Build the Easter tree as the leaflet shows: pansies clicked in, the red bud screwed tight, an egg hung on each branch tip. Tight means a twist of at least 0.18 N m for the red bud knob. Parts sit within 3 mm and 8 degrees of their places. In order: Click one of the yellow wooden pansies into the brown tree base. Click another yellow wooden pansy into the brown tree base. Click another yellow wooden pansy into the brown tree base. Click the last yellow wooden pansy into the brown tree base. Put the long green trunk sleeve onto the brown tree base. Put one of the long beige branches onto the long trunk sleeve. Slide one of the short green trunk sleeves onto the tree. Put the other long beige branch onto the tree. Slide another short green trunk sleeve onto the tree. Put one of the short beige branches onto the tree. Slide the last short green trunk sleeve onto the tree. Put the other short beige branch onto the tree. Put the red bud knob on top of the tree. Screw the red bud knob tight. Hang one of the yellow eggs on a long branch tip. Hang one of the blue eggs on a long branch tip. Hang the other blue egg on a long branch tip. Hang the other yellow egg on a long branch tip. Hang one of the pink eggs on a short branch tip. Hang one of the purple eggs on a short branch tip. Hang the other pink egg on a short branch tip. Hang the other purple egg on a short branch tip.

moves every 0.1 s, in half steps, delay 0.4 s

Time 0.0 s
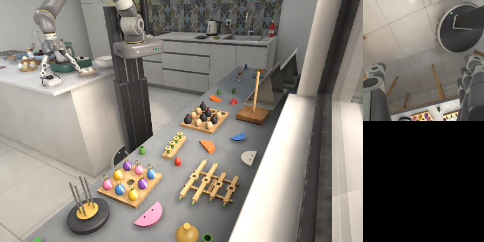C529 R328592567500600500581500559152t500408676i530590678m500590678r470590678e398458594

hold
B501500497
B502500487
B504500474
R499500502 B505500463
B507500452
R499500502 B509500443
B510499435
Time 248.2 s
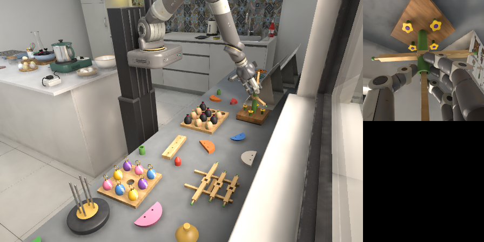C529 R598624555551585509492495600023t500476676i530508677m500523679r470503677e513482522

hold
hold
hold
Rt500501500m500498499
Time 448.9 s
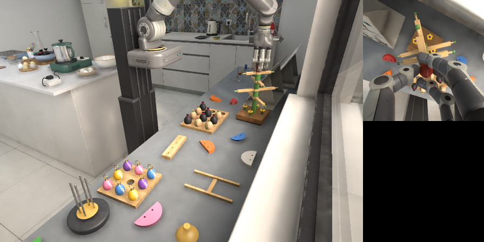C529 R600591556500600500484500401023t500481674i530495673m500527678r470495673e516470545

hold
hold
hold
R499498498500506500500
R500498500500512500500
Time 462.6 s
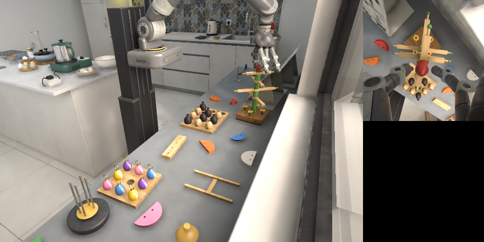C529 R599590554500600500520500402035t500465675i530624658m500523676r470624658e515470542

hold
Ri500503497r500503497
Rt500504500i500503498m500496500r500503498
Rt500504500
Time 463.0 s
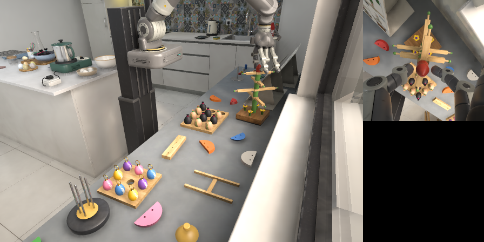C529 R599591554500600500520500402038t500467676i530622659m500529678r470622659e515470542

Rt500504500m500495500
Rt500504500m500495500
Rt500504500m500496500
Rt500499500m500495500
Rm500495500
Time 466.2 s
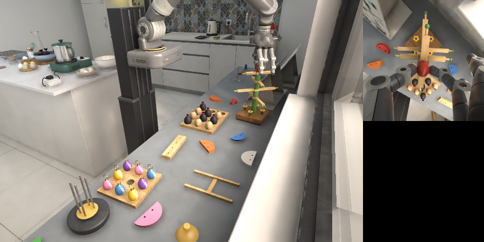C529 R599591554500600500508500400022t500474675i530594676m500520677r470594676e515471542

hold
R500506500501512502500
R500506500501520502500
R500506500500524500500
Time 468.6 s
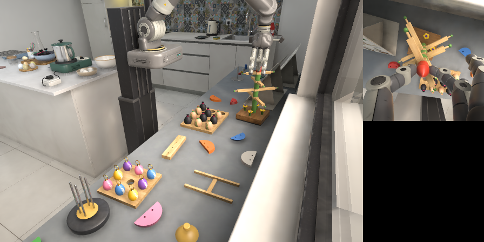C529 R599591554500600500460500408022t500474675i530594676m500520677r470594676e516469546

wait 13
R500504500500502500500t500520493m500471487
R500502500t500509497m500486495
R500500500t500499500m500500501
R500498500t500498500m500501500
R499498498500500500500t500497500m500502500
Rt500496500m500503499
Rt500491500i500511494m500511500r500511494
Rt500491500i500517491r500517491
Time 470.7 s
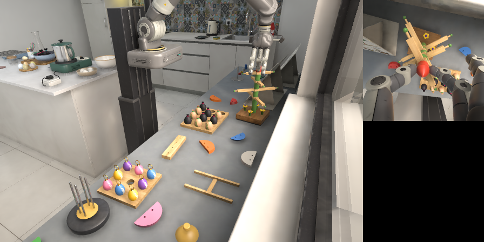C529 R599591554500600500460500409026t500473675i530594676m500522678r470594676e516469547

Rt500495500i500517491r500517491
R500498500i500516490m500503500r500516490
R501492502i500514489r500514489
R501482502i500512491r500512491e494496495
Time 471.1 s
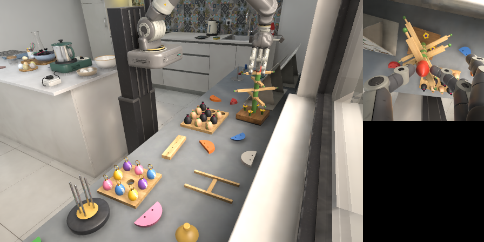C529 R599591554500600500460500408037t500467675i530599674m500528678r470599674e516469547

R498470501
R498456501i500504497r500504497
R497438500500502500500i500501499r500501499
R490430493501504502500
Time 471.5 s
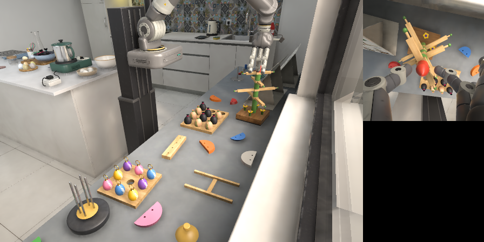C529 R599589554500600500460500408046t500464675i530620660m500533678r470620660e515468546

R465448469504510502500
R438476443505516504500
R426496433507520502500
R424504434507522502500
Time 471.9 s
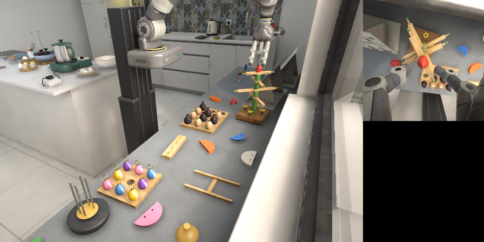C529 R599578554500600500459500409046t500464675i530624657m500533678r470624657e509463548

R424506437505522504500e449482485
R424506437506520505500
R424506437506520505500
R424508437505522504500
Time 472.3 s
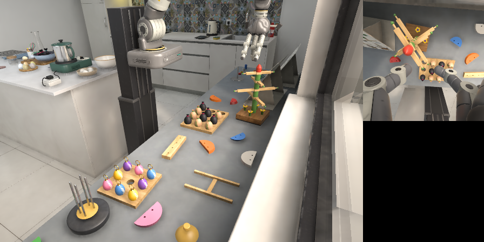C529 R585573543499600504447503415046t500464675i530624657m500533678r470624657e497457547

R422510438507522502500
R418510436507522502500
R417508435505522504500
R421506437506520505500
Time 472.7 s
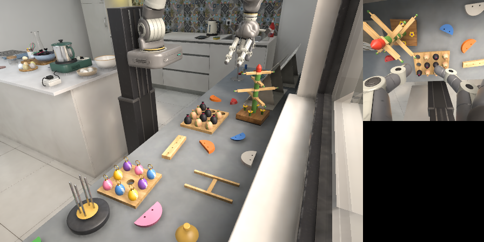C529 R568575529498600509434505425046t500464675i530624657m500533678r470624657e487454546

R424506437506520505500
R425508436505522504500
R422512438505522504500e473502480
R420514442505520504500
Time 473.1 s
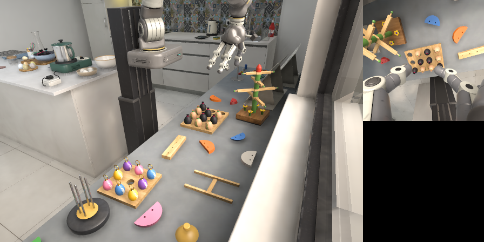C529 R550577515499599514423508437046t500464675i530624657m500533678r470624657e479452545

R423520443507520502500
R426524440507522502500
R427528437505520504500
R425530439505520504500
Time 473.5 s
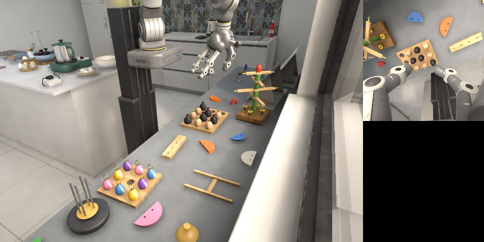C529 R533579502499598519413509451046t500464675i530624657m500533678r470624657e473452541

R422532441505520504500
R421532444505520504500
R422532445505520504500e475522456
R421534447505520504500e473524453
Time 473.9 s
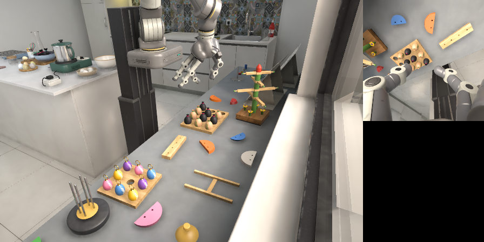C529 R516584489501597524407509466046t500464675i530624657m500533678r470624657e470455533

R421538447502520503500e476528453
R422542445502520503500
R424544447505520504500
R424544447505520504500
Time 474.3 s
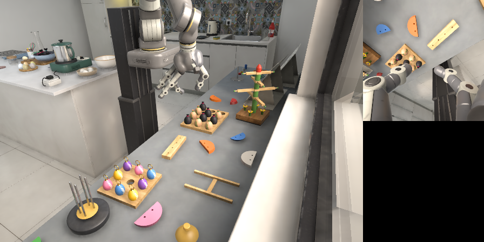C529 R498592477503596528402509482046t500464675i530624657m500533678r470624657e465460523

R423544450504520502500
R423542450504520502500
R425542449504520502500e466550453
R428544449505518504500e464554455
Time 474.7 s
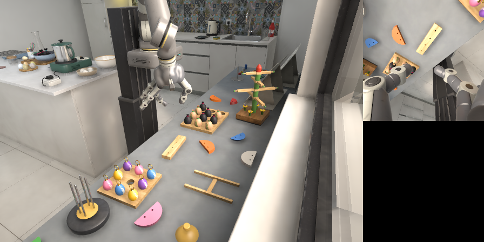C529 R481601465506595532400507497046t500464675i530624657m500533678r470624657e460468512

R426544450505518504500
R426544450502520503500
R424542451502520503500
R426542453504520502500
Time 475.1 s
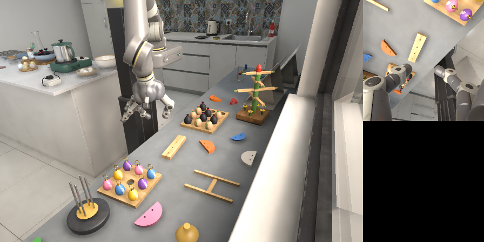C529 R464611454509593535401505513046t500464675i530624657m500533678r470624657e452480501

R428546453504518502500
R432552455502514503500
R446556460501510502500
R461556467500506500500e472574479
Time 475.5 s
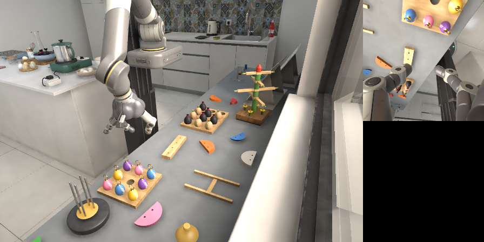C529 R447620444513592537404502528046t500464675i530624657m500533678r470624657e445494492

R470554473
R475548479
R484538485
R488530487
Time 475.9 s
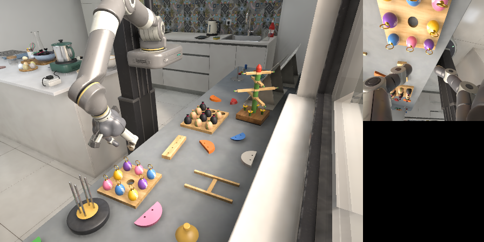C529 R433633433516591538407500537046t500464675i530624657m500533678r470624657e439512486

R491520492
R492512496
R496504498
hold
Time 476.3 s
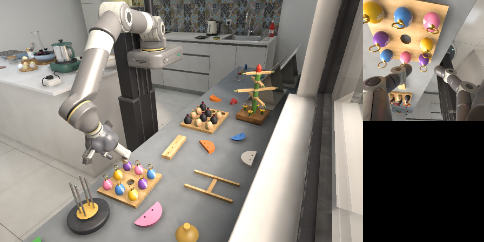C529 R429641430516591538407500537046t500464675i530624657m500533678r470624657e436523483

hold
R500506500
R498512501
R498518501
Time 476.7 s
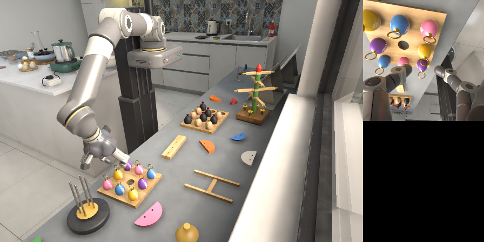C529 R428644429516591538407500537046t500464675i530624657m500533678r470624657e436525483

R498522501
R498530501
R498536501
R498536501
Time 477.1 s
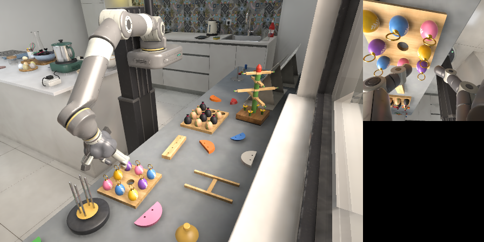C529 R427647429516591538407500537046t500464675i530624657m500533678r470624657e436527483

R501532502
R500526500
R500520500
R500512500
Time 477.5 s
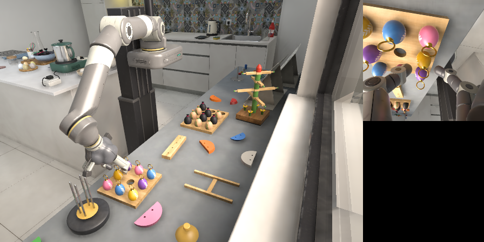C529 R427653429516591538407500537046t500464675i530624657m500533678r470624657e436533482

R502506499
hold
R500502500
hold
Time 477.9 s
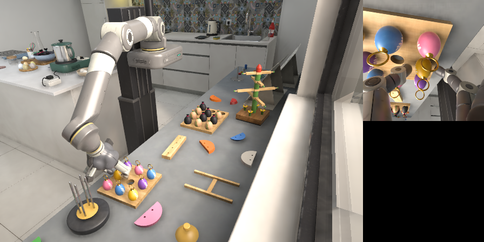C529 R427658429516591538407500537046t500464675i530624657m500533678r470624657e436537482

hold
Rt500503500m500496500
Rt500510500
Rm500495500
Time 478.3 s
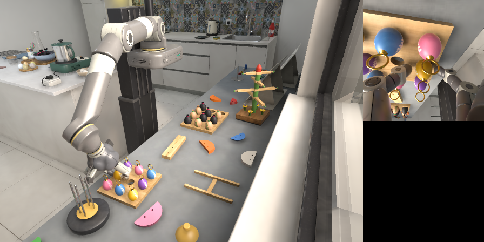C529 R427659429516591538407500537046t500464675i530624657m500533678r470624657e436538482

Rt500504500m500496500
Rt500503500m500496500
Rt500501500m500498500
Rt500504499i500495504m500495498r500495504
Ri500493506r500493506
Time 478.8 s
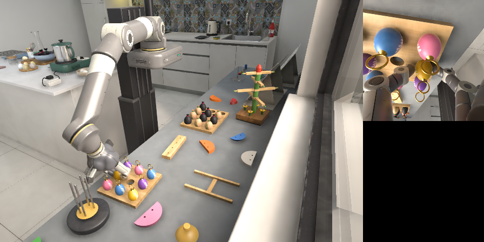C529 R427659429516591537407500537034t500471675i530624657m500529678r470624657e436538482

Rt500504499i500493506m500494498r500493506
Ri500492506m500495499r500492506
Ri500492506r500492506
Ri500492506r500492506
Ri500493505r500492505
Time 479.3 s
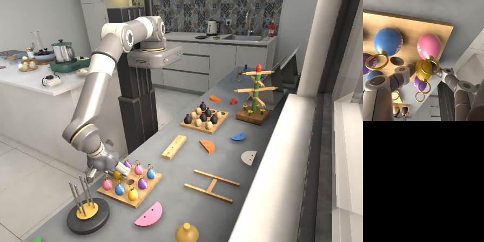C529 R427659429516591537407500537032t500472675i530620661m500527677r470620661e436538482

R501498502
R501492502
R500482500
R500468500
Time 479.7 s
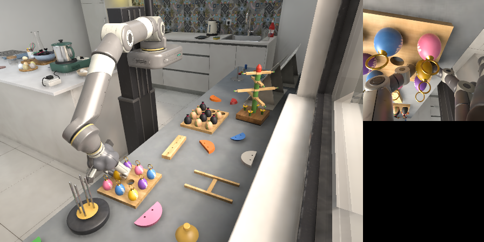C529 R427659429516591537407500537032t500472675i530611668m500528678r470611668e436538482

R502454499
R503438500
R505426504i500499500r500499501e499436508
R522422513503504500500e502426513
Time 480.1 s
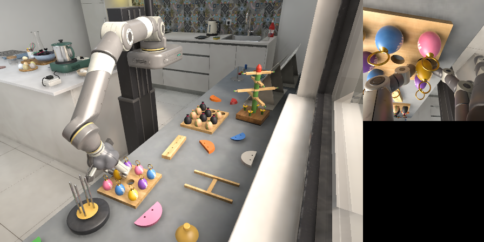C529 R427656429516591537407500537032t500472675i530608670m500528678r470606670e436534482

R540428528504508499500e513422515
R562448541506510498500i500499501e522428516
R575466551508510497500
R580478558509512496500
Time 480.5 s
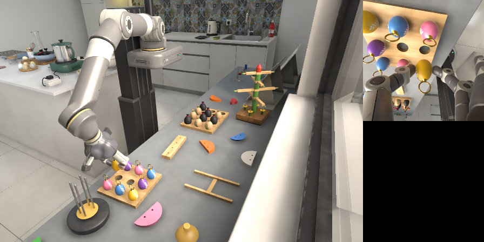C529 R428642430516592537407500538032t500472675i530607670m500528678r470606671e436520484

R578480559508512497500
R578482559508512497500
R580482558508512497500
R580482555508512497500
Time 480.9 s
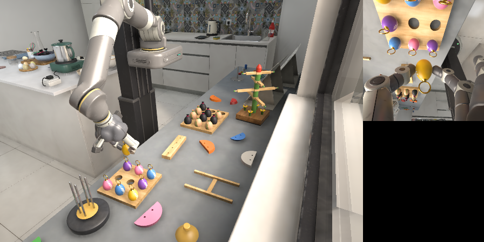C529 R443632439520590539411500545032t500472675i530606671m500528678r470605671e442504488

R579480553508514497500e517464517
R580480555509514496500
R576480556508512497500
R579480556508512497500
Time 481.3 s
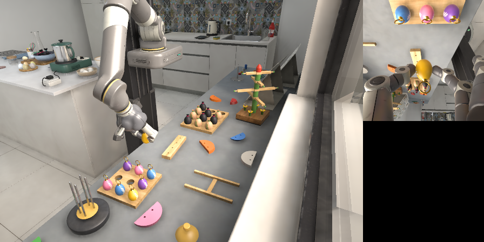C529 R463627453526587542416499554032t500472675i530606671m500528678r470605671e448494492

R579480556506512495500
R579480556506512495500e518472521
R580480558508512497500e518474521
R578482559508512497500
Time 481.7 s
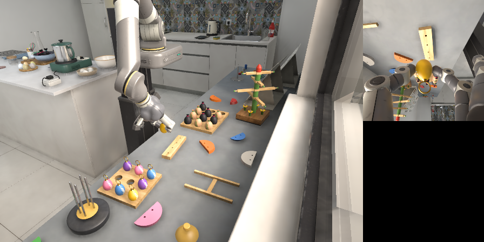C529 R478623464532584543421498562032t500472675i530606671m500528678r470605671e454486496

R576482556508512497500
R574484557508514497500
R574486557507514500500
R573488563507514502500e524480519
